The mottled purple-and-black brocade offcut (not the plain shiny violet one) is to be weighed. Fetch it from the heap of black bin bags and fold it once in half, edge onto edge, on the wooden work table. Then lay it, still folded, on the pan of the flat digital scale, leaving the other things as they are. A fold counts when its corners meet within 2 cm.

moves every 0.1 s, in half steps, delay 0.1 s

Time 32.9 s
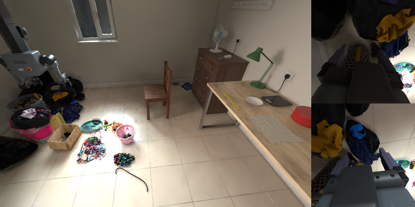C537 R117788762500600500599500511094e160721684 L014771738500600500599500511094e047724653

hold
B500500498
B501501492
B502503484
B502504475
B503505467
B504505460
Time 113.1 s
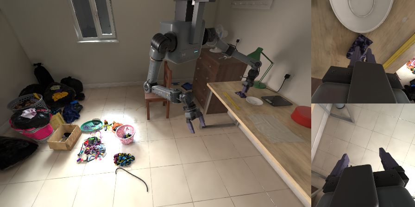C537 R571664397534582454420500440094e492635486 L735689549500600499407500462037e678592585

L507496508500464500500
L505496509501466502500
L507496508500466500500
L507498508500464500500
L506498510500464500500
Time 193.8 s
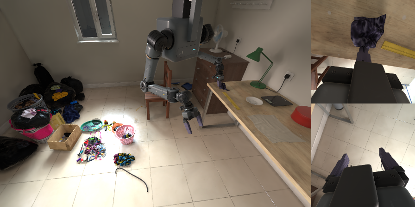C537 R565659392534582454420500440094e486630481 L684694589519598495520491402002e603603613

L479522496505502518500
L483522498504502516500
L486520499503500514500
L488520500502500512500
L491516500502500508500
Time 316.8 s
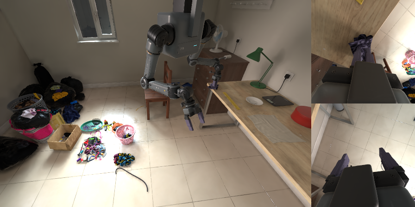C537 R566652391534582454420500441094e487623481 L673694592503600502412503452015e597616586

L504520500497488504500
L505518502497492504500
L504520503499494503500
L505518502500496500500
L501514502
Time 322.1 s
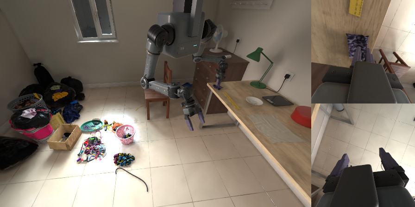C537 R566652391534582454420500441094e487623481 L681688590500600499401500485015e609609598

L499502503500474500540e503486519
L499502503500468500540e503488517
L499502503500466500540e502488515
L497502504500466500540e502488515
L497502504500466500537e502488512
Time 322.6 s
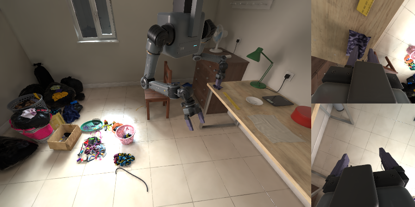C537 R566652391534582454420500441094e487623481 L681689591500600500409500458047e609606602

L499500503500466500500e502488512
L499500503500466500500e503488514
L499502503500466500500e503488514
L497502504500466500500e503486514
L497502504500466500500e505486513
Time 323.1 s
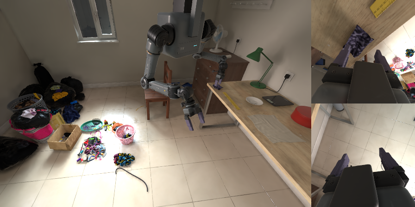C537 R566652391534582454419500441094e487623481 L681689591500600500428500431076e610602606

L499502503500466500500e505488513
L499502503500466500500e503490510
L499500503500468500500
L497500504500468500500
L497502504498466501500e498500501
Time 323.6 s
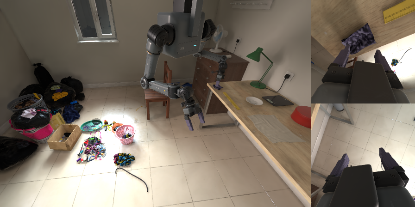C537 R566652391534582454419500441094e487623481 L680690592500600500454500411076e610601607

L497502504500466500500e502492508
L500502504500466500500
L498502501500466500500
L498502501500466500500
L499502503500466500500e500500500
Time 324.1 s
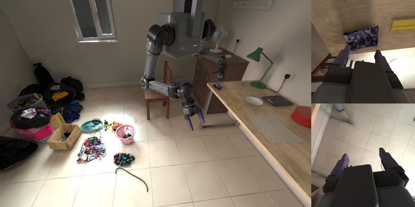C537 R566652391534582454419500441094e487623481 L680690593500600500485500401076e609602606

L500502504500466500500e503490510
L498500505500468500500
L497500502500472500500
L497502499500478500500
hold
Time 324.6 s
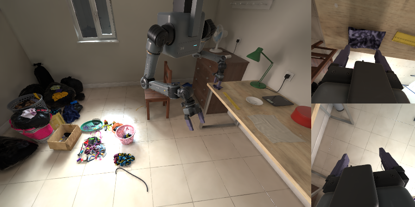C537 R566652391534582454419500441094e487623481 L679691594500600500515500401076e609602606

L501500502500498500500
hold
hold
L498510501500498500500
L497520499
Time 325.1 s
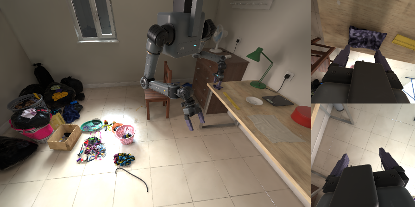C537 R566652391534582454419500441094e487623481 L679691594500600500518500402076e609602606

L495528498501496502500
L496530500
L498524501500498500500
L498518501
L500516500
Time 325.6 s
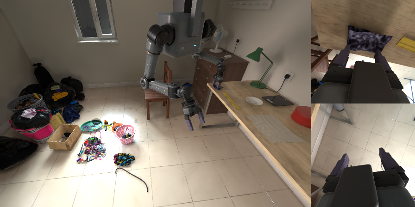C537 R566652391534582454419500441094e487623481 L678698594499600500521500402076e609604604

L500516500
L500514500
L498512501
L500506500
hold
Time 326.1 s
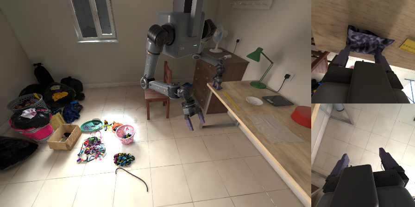C537 R566652391534582454420500441094e487623481 L678702594499600500521500402076e609604603

hold
L500500500
L500502500
L500504500
L500506500
hold
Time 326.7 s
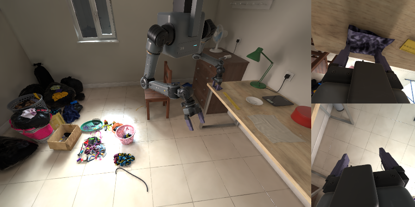C537 R566652391534582454420500441094e487623481 L679702594500600500521500402076e610604603

L497504499
hold
L498506501
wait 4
L497504499
hold
hold
L500494500
L498486501
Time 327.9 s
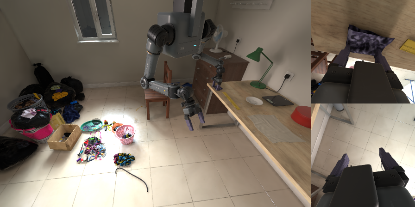C537 R566652391534582454420500441094e487623481 L678702594500600500521500402076e609604603

L500476500
L500470500
L500466500
L500466500
L500472500
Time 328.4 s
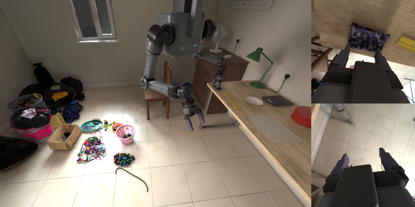C537 R566652391534582454420500441094e487623481 L678693594500600500521500402076e608603605

L500480500
L500490500500500500500
hold
hold
L506500490502500499460
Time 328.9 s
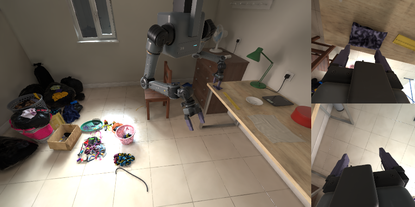C537 R566652391534582454419500441094e487623481 L678691594500600500521500402076e608602606

L513498482504500500460
L518498471507500501460e529500498
L525498466507500501500e540492503
L526498465507500501460e545496498
L525498466508500502460e545496495
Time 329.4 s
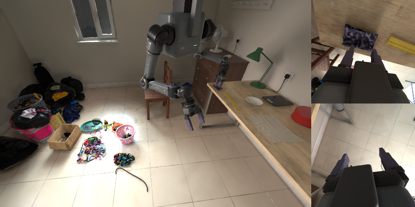C537 R566652391534582454419500441094e487623481 L684690587500600506521506402038e616602605

L522498465508502502500e551492497
L525496466509502500500e553488496
L525498466509500500500e554488495
L522498465508500502500e556488490
L520498470505500502500e550490486
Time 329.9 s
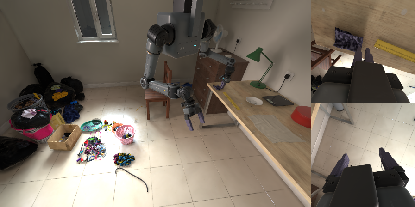C537 R566652391534582454419500441094e487623481 L690690577498599515520515403012e631599603

L517498477504500500500e535494490
L508500489503500501500e519498494
hold
L498500501
hold
L500500500
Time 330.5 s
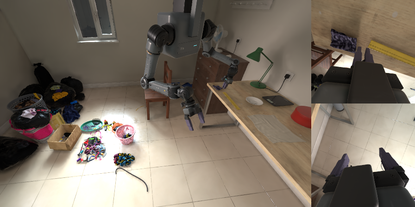C537 R566652391534582454420500441094e487623481 L692690574498599517520517404012e635598602

L505502497508502502500
L511504496515504503500e541494479
L518504492521504504500e560488471
L521502493525504504500e568490458
L523502492526506506500e568492446
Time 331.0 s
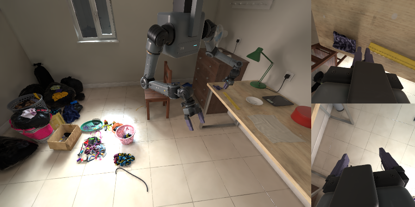C537 R566652391534582454419500441094e487623481 L695691573496595532517532407012e647597595

L521504488526506506500e575480442
L520504491525504504500e582468441
L519502497524504505500e575468438
L514502497522504506500e560474435
L511502496519504505500e546482435
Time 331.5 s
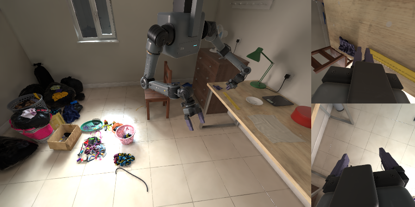C537 R566652391534582454419500441094e487623481 L701692571494585553510553416012e667590578

L512498500515502503500e532486450
Le514494476
L501500502
hold
hold
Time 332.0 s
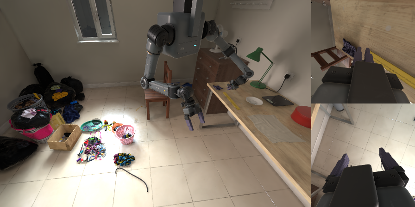C537 R566652391534582454420500441094e487623481 L702691571493581559509559420012e671588571

hold
L497500504493506499503
L493498508484512500500
L491496517476516502500
L490496515472518504500
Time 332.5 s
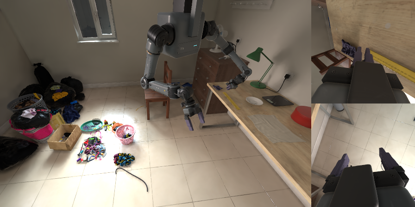C537 R566652391534582454420500441094e487623481 L701691572497587550502550413015e671582581

L489494513470520503500
L489494513468520504500
L488494516468520504500
L487494514468520504500
L486494512468522504500
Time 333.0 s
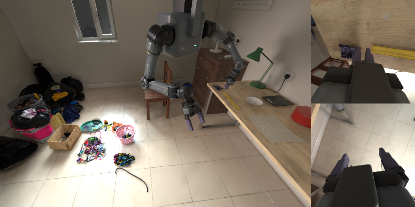C537 R566652391534582454420500441094e487623481 L698690576501597524483523404015e672561596

L486496512470522503500
L487498514471522502500
L488498516474524503500
L489498517483528503500
L492500518494534501500
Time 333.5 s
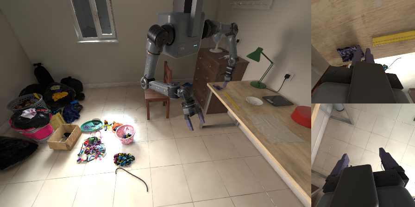C537 R566652391534582454420500441094e487623481 L694689580500600500461500408015e675548596

L492502518500536500500
L490504519500536500500
L490504519500536500500
L492504518500536500500
L492506518500536500500
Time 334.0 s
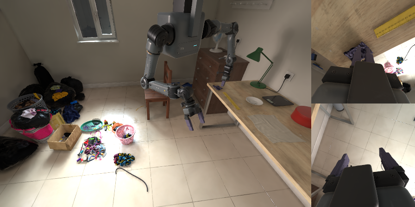C537 R566652391534582454420500441094e487623481 L692690585500600500431500427015e675547596

L490506519500536500500
L490506519500536500500
L492506518500536500500
L492506518500536500500
L490506519500536500500
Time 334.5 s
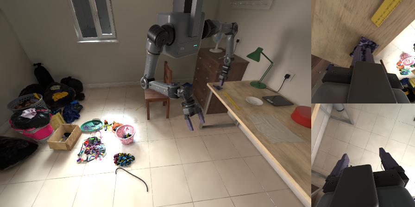C537 R566652391534582454420500441094e487623481 L689691590500600500410500455015e674547596

L490506519500536500500
L492506518499536498500
L493504516499530498500
L494504510500522500500
L497502506502512499500
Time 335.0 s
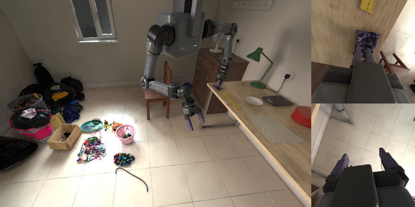C537 R566652391534582454420500441094e487623481 L687693595500600500401500484015e674548597

hold
L500500500500500500500
hold
hold
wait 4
L498508501
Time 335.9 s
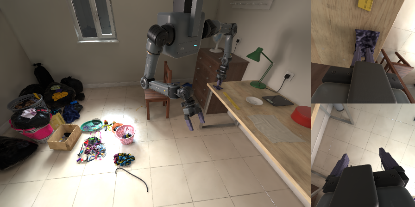C537 R566652391534582454419500441094e487623481 L687693595500600500401500485015e674548597

L498518501
L498528501501500502500
L500530500
L499524498
L500518500
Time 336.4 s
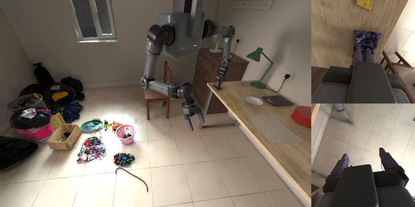C537 R566652391534582454419500441094e487623481 L686699595499600500401500485015e670556600

L503514501
L500510500
hold
hold
hold
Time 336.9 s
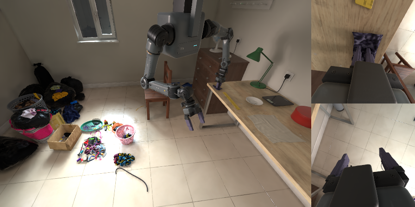C537 R566652391534582454420500441094e487623481 L686702595500600500401500485015e669558600

L500500500
L500502500
L500504500
L500504500
L497504499
L495504498
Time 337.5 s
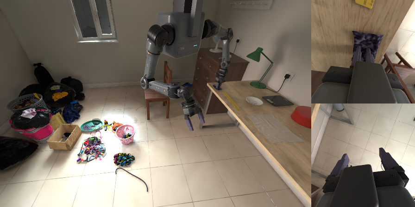C537 R566652391534582454420500441094e487623481 L686702595500600500401500486015e669559600

L487504498
L477504496
L473504497
L474504498
L474504498
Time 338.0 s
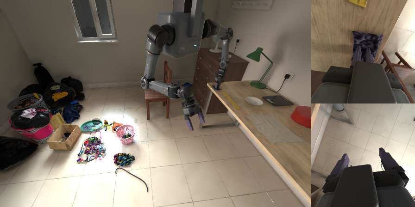C537 R566652391534582454419500441094e487623481 L682702595500600500401500486015e669558601

L476504497
L475504496
L473504497
L476504497
L481504499
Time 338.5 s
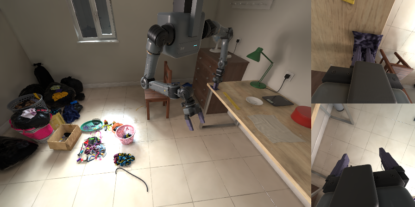C537 R566652391534582454420500441094e487623481 L677702594500600500401500486015e669557601

L487504501
hold
hold
hold
L497498499
L496494500
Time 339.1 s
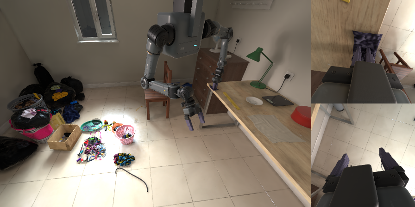C537 R566652391534582454420500441094e487623481 L676702594500600500401500485015e669557601

L497490499
L498486501
L500484500
L499484498
L497482499
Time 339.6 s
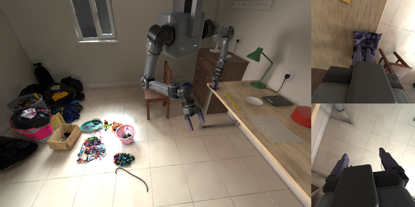C537 R566652391534582454420500441094e487623481 L675699594500600500401500485015e671553600

L496480500
L495482498
L496486500
L497492502
hold
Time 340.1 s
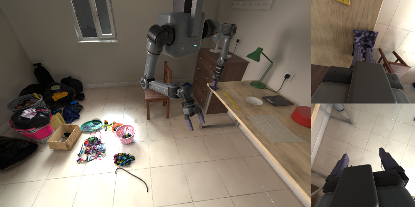C537 R566652391534582454419500441094e487623481 L674694594500600500401500485015e673548598

hold
hold
L492500498500498491525
L482498496502498483500
L470498496504500475500
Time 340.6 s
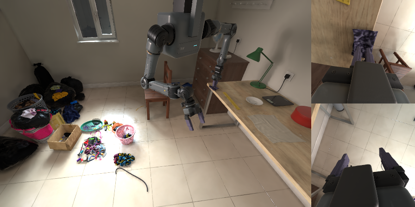C537 R566652391534582454420500441094e487623481 L672694594506600501401506485015e673548598

L467498493503500469500
L464498493504498466500
L467498493504498466500
L473500497505498468500
L480502497507498467500
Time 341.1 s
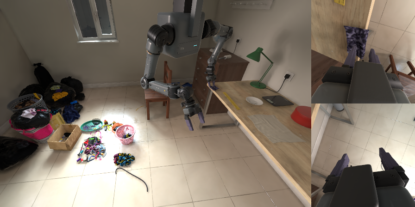C537 R566652391534582454420500441094e487623481 L663693592536593505408536484040e666557604

L482502496506500465500
L482504496506500465500
L481504499507500467500
L485504497506500465500
L488506495506500465500
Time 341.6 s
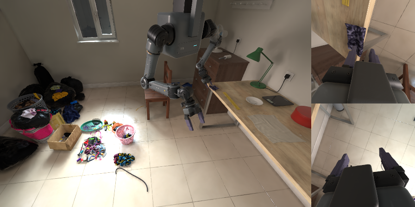C537 R566652391534582454420500441094e487623481 L659694591563577511424564487040e647577611

L493510495506502465500e405584498
L500510496506502465500e400576494
L503510496506500465500e391570489
L504512495506500465500e378562483
L503512498506500465500e378556474
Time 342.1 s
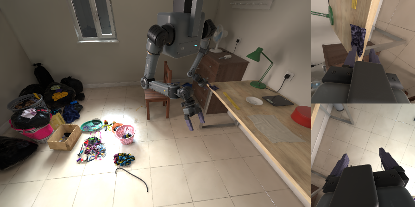C537 R566652391534582454420500441094e487623481 L658697590584553514448585490040e619597610

L500510500504502470500e401548466
L502506499504502477500e430536465
L504502500502500487500
L502502499
hold
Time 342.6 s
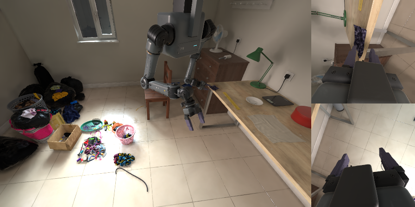C537 R566652391534582454419500441094e487623481 L658698590591537515463593493040e603605603

hold
L504502500500502500491
L507504501e492502498
L511506503e486502496
L511508503502500499500e490504494
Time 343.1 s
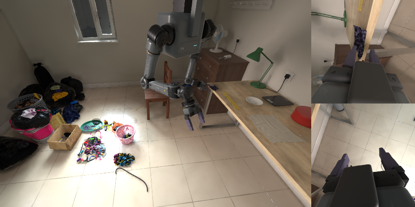C537 R566652391534582454419500441094e487623481 L659699591592537515463593493031e602605602

L515508503e494506494
L515508503e494506494
L514506504501502497500e494504494
L513506502e497504495
L515506503500500500500e498502497
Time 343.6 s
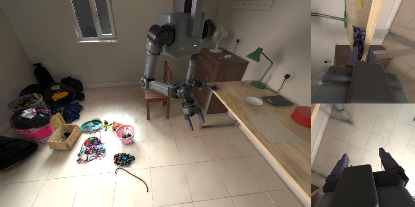C537 R566652391534582454419500441094e487623481 L663701592592535514465593495031e601607601

L515504503e496500497
L513504502e495500498
L508504502e495502498
L505502502
hold
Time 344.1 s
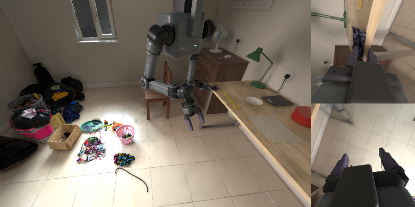C537 R566652391534582454420500441094e487623481 L666702592592536514465593494031e600607600

hold
hold
L500500500500500500492
hold
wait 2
L500500500500500500492
